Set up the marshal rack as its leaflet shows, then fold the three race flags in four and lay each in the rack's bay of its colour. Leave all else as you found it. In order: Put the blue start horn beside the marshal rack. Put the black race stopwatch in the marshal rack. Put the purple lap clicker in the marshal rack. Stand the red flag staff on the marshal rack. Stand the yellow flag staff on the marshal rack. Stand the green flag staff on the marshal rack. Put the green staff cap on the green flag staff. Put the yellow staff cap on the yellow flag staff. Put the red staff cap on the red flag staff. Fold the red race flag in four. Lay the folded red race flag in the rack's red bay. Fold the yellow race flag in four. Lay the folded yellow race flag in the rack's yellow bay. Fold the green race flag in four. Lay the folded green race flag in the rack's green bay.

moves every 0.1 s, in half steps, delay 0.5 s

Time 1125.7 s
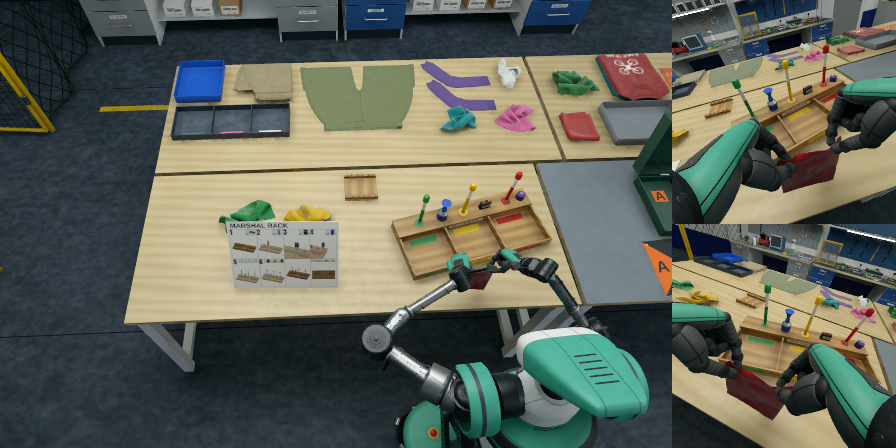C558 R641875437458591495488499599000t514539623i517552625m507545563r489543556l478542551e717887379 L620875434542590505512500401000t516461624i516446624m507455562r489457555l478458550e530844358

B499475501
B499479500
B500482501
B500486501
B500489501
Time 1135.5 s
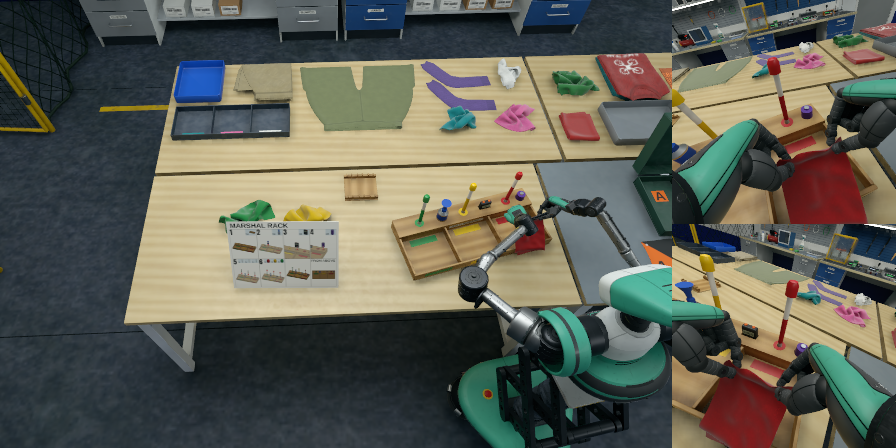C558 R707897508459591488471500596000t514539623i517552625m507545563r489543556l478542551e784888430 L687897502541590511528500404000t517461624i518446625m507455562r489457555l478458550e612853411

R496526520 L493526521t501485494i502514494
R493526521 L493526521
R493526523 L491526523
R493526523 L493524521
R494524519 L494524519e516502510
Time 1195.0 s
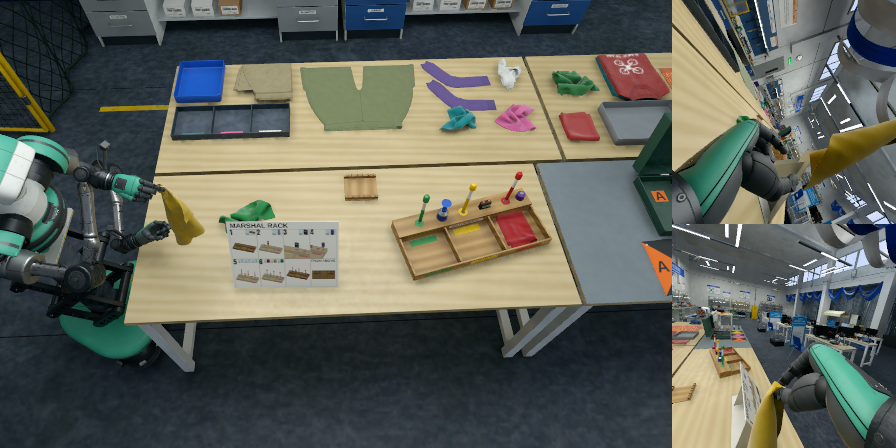C558 R356806473567571523569452445000t513539625i517550625m506545563r490543556l478542550e297841412 L329894485582462457454500411020t515477624i515429626m506457574r490459566l479461559e253899559

L508496490492502502500
L515496483488504503500
L517496479486504503500
L519496479486506503500
L519496479486506503500
L519496479486506505500
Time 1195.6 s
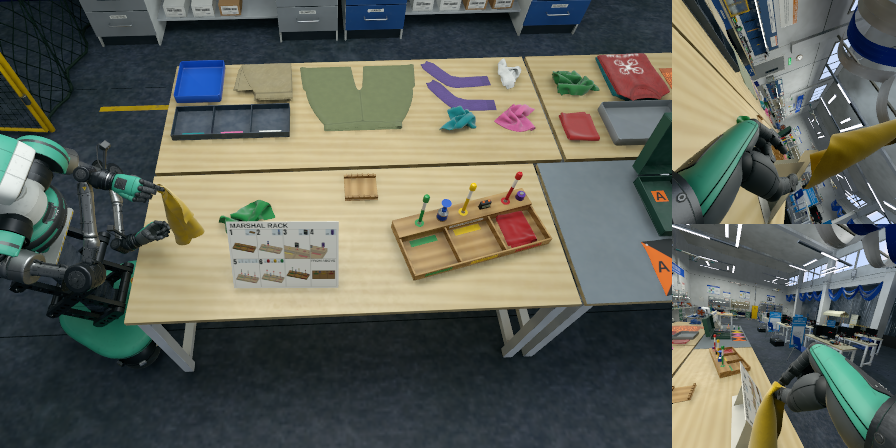C558 R356806473567571523569452445000t513539625i517550625m506545563r490543556l478542550e297841412 L330894485582462457454499411020t515477624i515429626m506457574r490459566l479461559e253899559

L519496477486504505500
L521494479488504503500
L525490479490504504500
L531484481494502502500e521492481
R500500500 L533478479
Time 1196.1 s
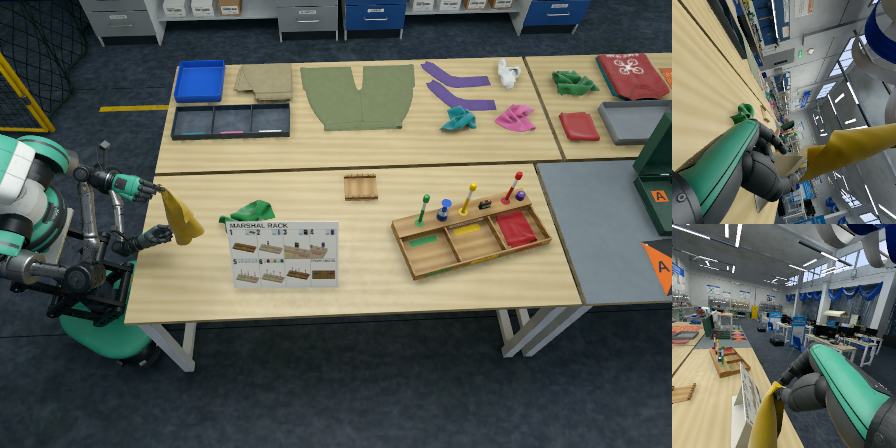C558 R356806473567571523569452445000t513539625i517550625m506545563r490543556l478542550e297840412 L334893481582459459450488414020t515477624i515429626m506457574r490459566l479461559e255900554

L531478483
L527480485
L520486491
L514490493
L508494496
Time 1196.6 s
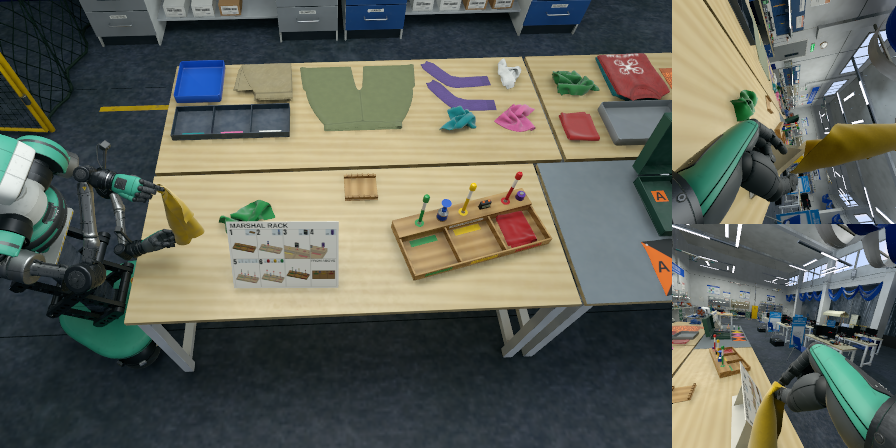C558 R356806473567571523569452445000t513539625i517550625m506545563r490543556l478542550e297841412 L340891475581458460448478417020t515477624i515429626m506457574r490459566l479461559e258900548

hold
hold
hold
Lt500497500i500504500
L498500500t500492500i500509500
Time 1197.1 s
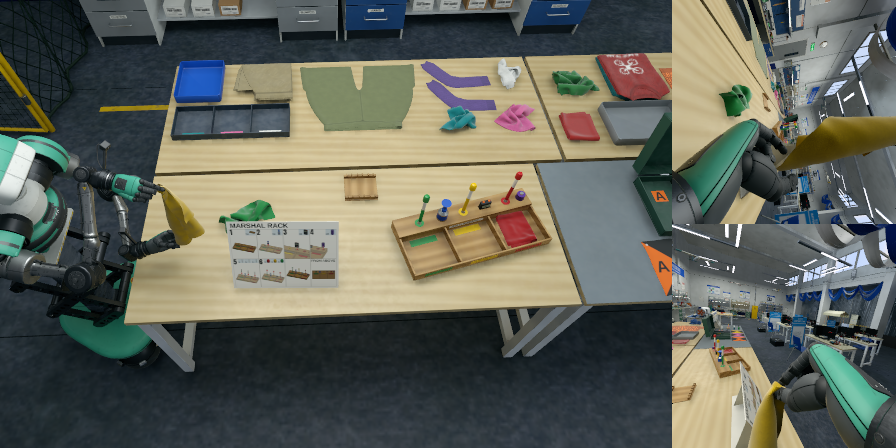C558 R356806473567571523569452445000t513539625i517550625m506545563r490543556l478542550e297841412 L346887472582458460448478417020t515477624i515429626m506457574r490459566l479461559e262898544

Lt500494500i500507500
Lt501490498i501510497m500500499r500500499l500500499
Lt500499500i500503500m500499500r500501500l500501500
Lt500498500i500503500m500500501
Lt500500501m500500501l500500501
Lt500497500
Lt501490497i502511496m500500498r500499499l500499499
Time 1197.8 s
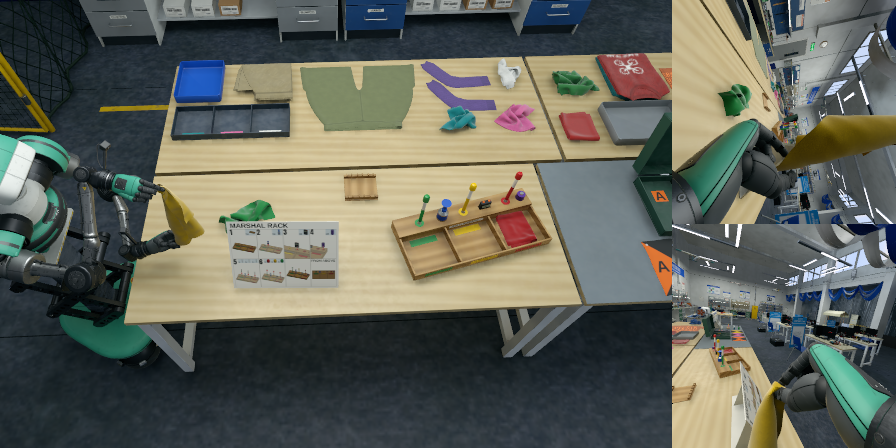C558 R356806473567571523569452445000t513539625i517550625m506545563r490543556l478542550e297841412 L347886472582458460448478417011t515471624i515436626m506457574r490459566l479461559e262898543

Lt500499500i500501500m500500499r500499500l501500500
Lt501494498i501505498r500499499l500500499
Lt501489496i502509496m500500497r500500497l500500497
Lt499502501i499496501m500500501r500500501l500500501
Lt500498500i500502500m500500501r500500501l500500501
Lt501484494i502515494m500500499r500500499l500500499
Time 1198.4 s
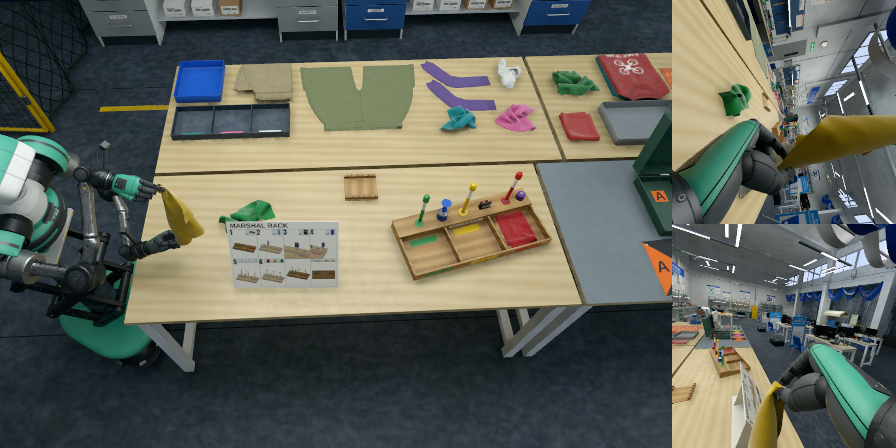C558 R356806473567571523569452445000t513539625i517550625m506545563r490543556l478542550e297841412 L347886472582458460448478417001t515465624i516442624m506457574r490460566l479461559e262898543

Lt504470485i506529484m500500497r500500497
Lt504469484i506529483l501500497
Lm500500497r500500497l501499498
Lt504469483i506529483m500500497r500500497l501499498
Lt504468483m500500497l500500498
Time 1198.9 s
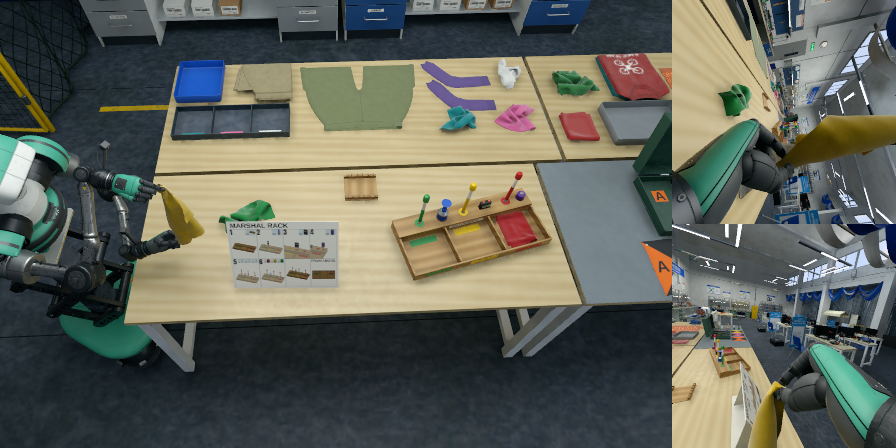C558 R356806473567571523569452445000t513539625i517550625m506545563r490543556l478542550e297841412 L347886472582458460448478417000t515462623i516445624m506457574r490460566l479461559e262898543

Li506530483m500500497r500500497l500500498
Lm500500497l500500498
Lt504467483i506530482m500500497r500499497l500499498
Li506530482m500500497l500499498
Lt504466482
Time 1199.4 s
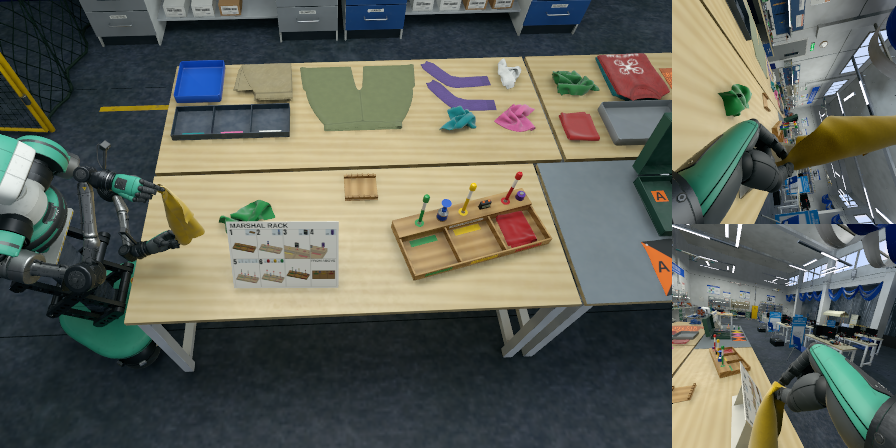C558 R356806473567571523569452445000t513539625i517550625m506545563r490543556l478542550e297841412 L347886472582458460448478417000t516461623i517447623m506456569r490460561l479460555e262898543

Lm500499498r499499499l500499499
Li506531481
Lr500499499
Lr500499499
hold
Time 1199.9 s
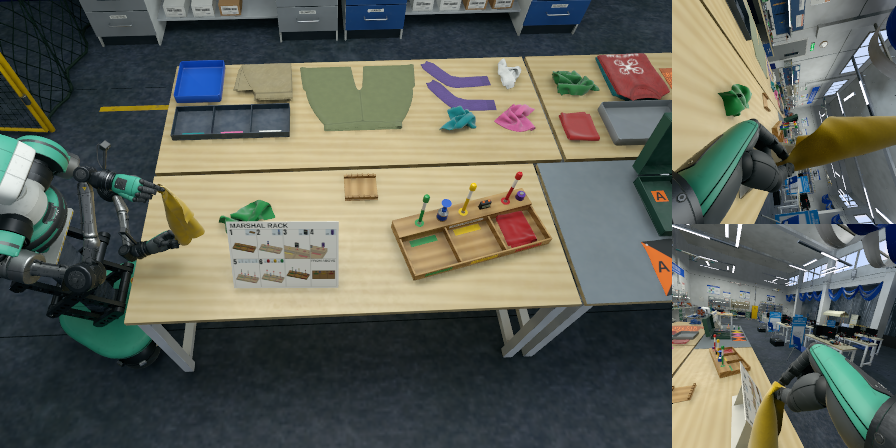C558 R356806473567571523569452445000t513539625i517550625m506545563r490543556l478542550e297841412 L347886472582458460448478417000t516461623i517448624m506456565r490459558l479459552e262898543

Lr500499499
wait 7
R498500490500496500500e497500484 L500492508504514494500
R497502480500494502500 L501482518511528488500
R495504472502492504500 L503476526515534487500
R493506474502492504500 L503476524517532489500e510464583
R493506472502492504500 L503478522517532489500
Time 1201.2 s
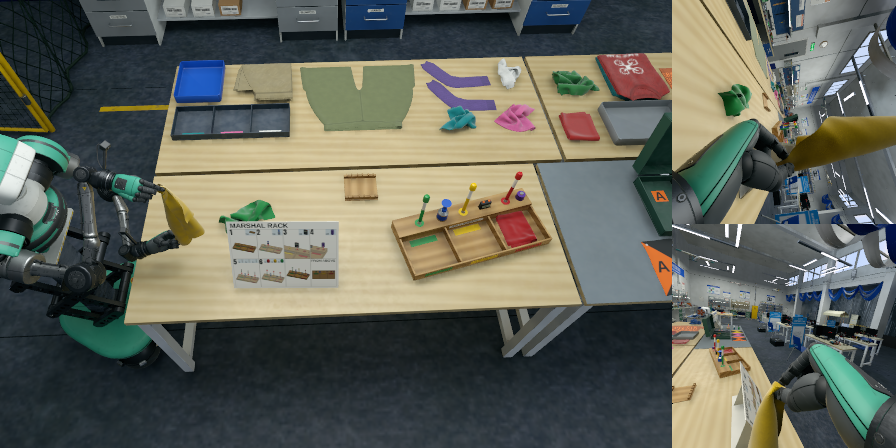C558 R356806473567571523569452445000t513539625i517550625m506545563r490543556l478542550e297841412 L347886472582458460448478417000t516461623i517448624m507455563r490457556l478458551e262898543

R493506472500492502500 L503478520518530491500
R495504470500492502500 L501478520518530493500
R495506472500492504500 L499476520518528493500
R495506474502492504500 L501476522518526495500
R495508474502492504500 L503476522520524495500
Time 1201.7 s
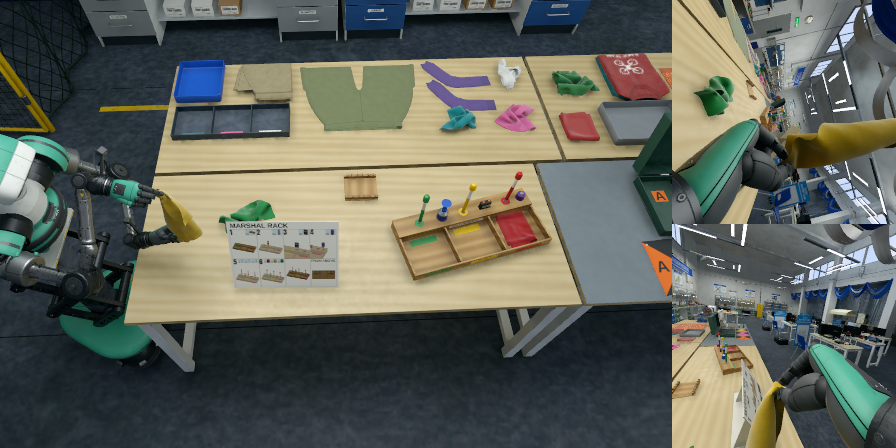C558 R355807468565572527572454448000t513539625i517550625m506545563r490543556l478542550e296843407 L347882475568456441431489428000t516461623i517448624m507455563r490457556l478458551e263893558

R495506472502492504500 L501476520520524497500
R495504472500492504500 L501476518520524499500
R497504474500492502500 L501474518518522499500
R497504474500492502500 L501474520518520499500
R495504474502492504500 L501474520520518501500
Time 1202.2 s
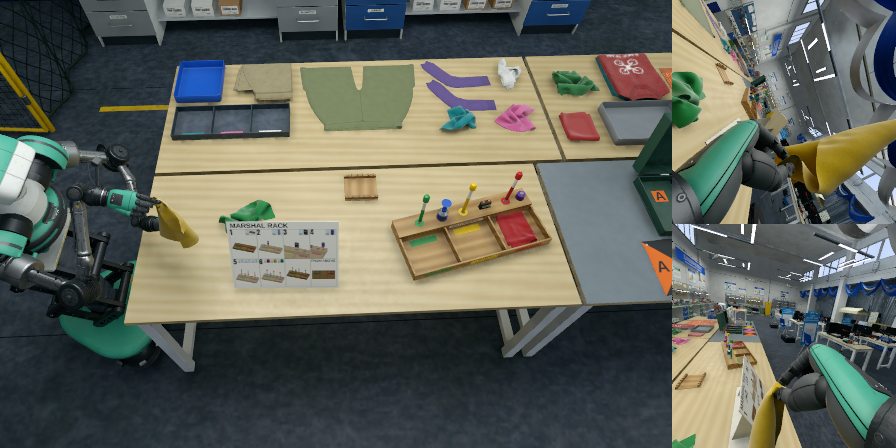C558 R353808461560573531577456453000t513539625i517550625m506545563r490543556l478542550e293846400 L346877479548463420415504447000t516461623i517448624m507455563r490457556l478458551e264883574

R495504472502492504500e483506471 L501474520520516503500e494452536
R495510476502494504500 L499474520520516503500
R495516478500494504500 L499474518520516503500
R493518482500494504500 L501474518520514503500
R493518482500494504500 L503474520520512503500
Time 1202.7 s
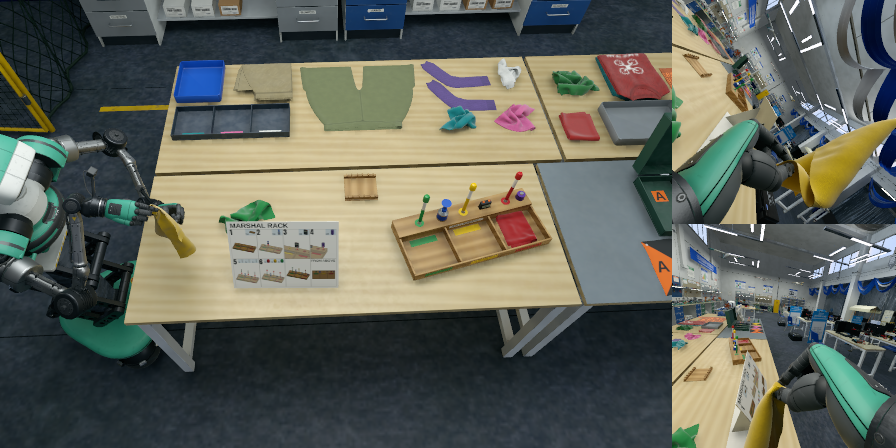C558 R352810454556574536581459459000t513539625i517550625m506545563r490543556l478542550e290850394 L346872484531477408407512466000t516461623i517448624m507455563r490457556l478458551e262872586

R495518482502496504500 L501474520518512505500
R495520480502496506500 L499474518518512505500
R495520482500494506500 L499474516518510505500
R495518482500494504500 L499474516518508507500
R495520482500496504500 L499474518520508507500
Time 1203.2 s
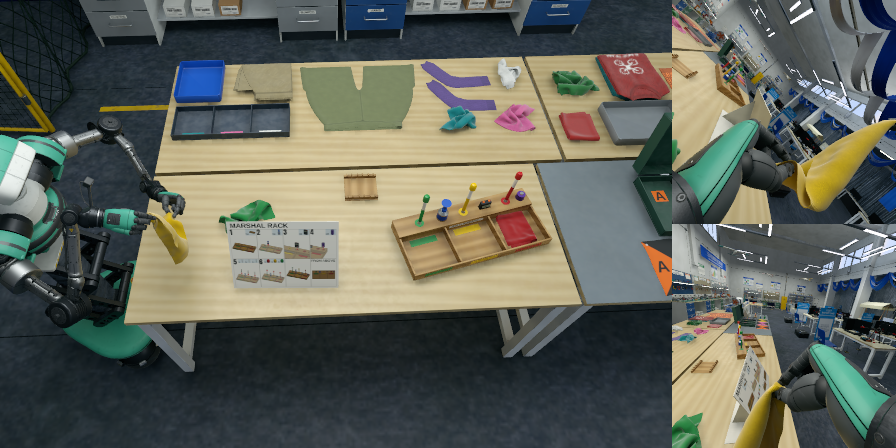C558 R351813449551576540585462463000t513539625i517551625m506545563r490543556l478542550e286853388 L346866488518495402403515481000t516461623i517448624m507455563r490457556l478458551e260861593

R495518482500496504500 L499476518520506505500
R497512488500496504500 L499484512514504503500
L500492504
hold
hold
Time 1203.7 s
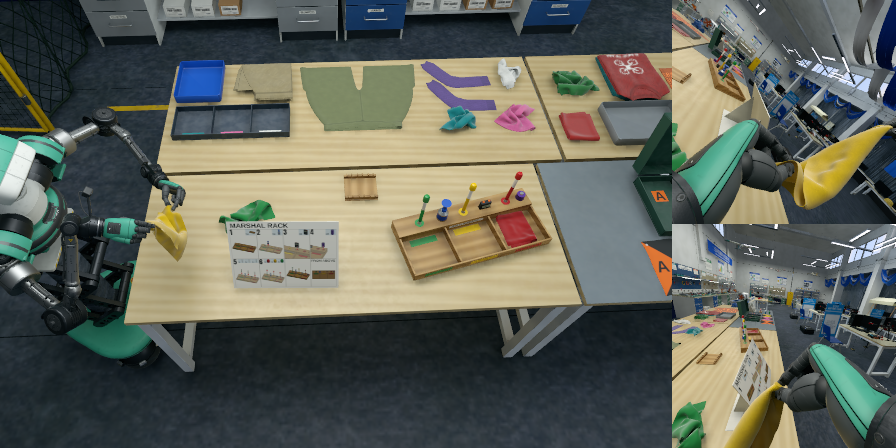C558 R350818444546578542588465467000t513539625i517551625m506545563r490543556l478542550e282856383 L346860493509511401401512492000t516461623i517448624m507455563r490457556l478458551e258854597

hold
hold
hold
L500498498
hold
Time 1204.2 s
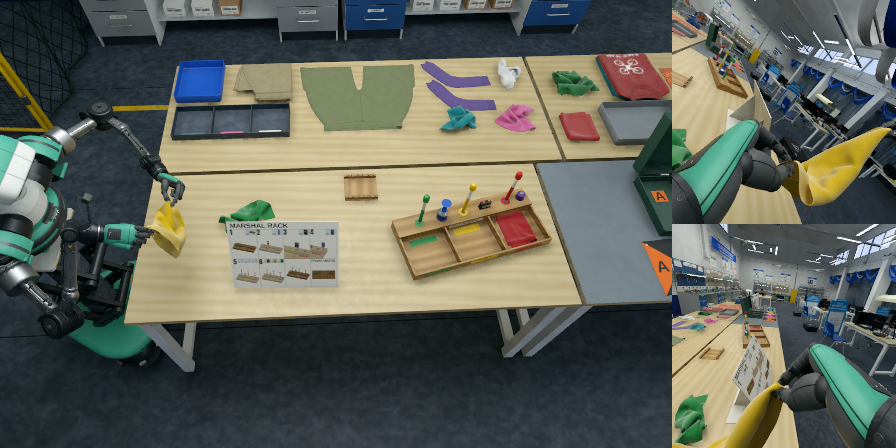C558 R349821442544579544589467469000t513539625i517551625m506545563r490543556l478542550e280858381 L346858495506520402401510496000t516461623i517448624m507455563r490457556l478458551e257848599

Rt507538479 L500498498
hold
hold
L498500500
R498500498 L498498500
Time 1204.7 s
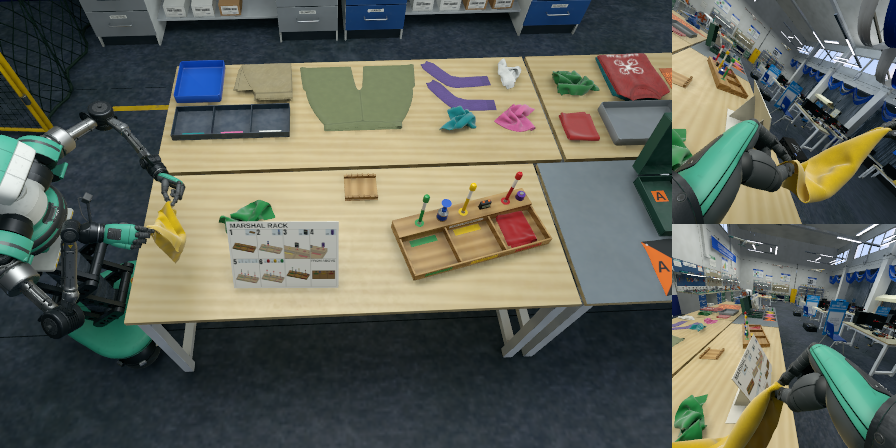C558 R349821442544579544589467469000t513539625i517551625m506545563r490543556l478542550e280858381 L346858495506520402401510496000t516461623i517448624m507455563r490457556l478458551e257848599

R496506492500498502500 L500490506508502502500
R495514486502496504500 L499480514518504505500
R493520480502496504500 L499474518522504507500
R493522480500496504500 L497474516522504507500
R495520482500496504500 L497474514522502507500
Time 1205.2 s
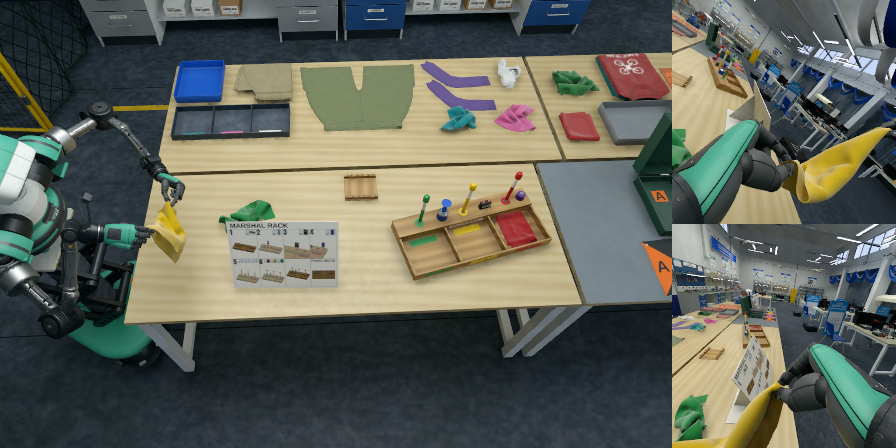C558 R349821442544579544589467469000t513539625i517551625m506545563r490543556l478542550e280858381 L346857495506520402401510496000t516461623i517448624m507455563r490457556l478458551e258847599

R495520482500494506500 L497474514522500507500
R495520482502494506500 L498472506524496503500
R495518482502496504500 L498472496528490497500
R495516484502496504500 L501470488530486493500
R495516486502496504500 L501470486530486493500
